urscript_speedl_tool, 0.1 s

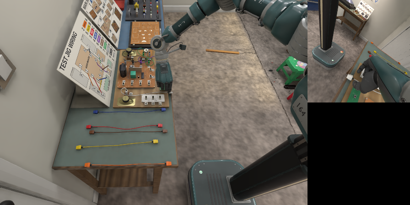R 84 717 592, 11 99 1, 10 0 -99, 15, tips 15 26 125, 15 67 125, 7 44 74, -10 40 66, -21 39 60. Base. Camera 1550, 1 82 57, 100 -1 0

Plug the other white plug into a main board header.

speedl(in_tool([0.013, 0.000, 0.045, 0.04, 0.15, -0.04]), a=5)
rq_move(216)
set_thumb([0.000, 0.000, 0.000])
set_index([0.000, 0.000, 0.000])
set_middle([0.000, 0.000, 0.000])
set_ring([0.000, 0.000, 0.000])
set_little([0.000, 0.000, 0.000])
set_base([0.000, 0.000, 0.00])
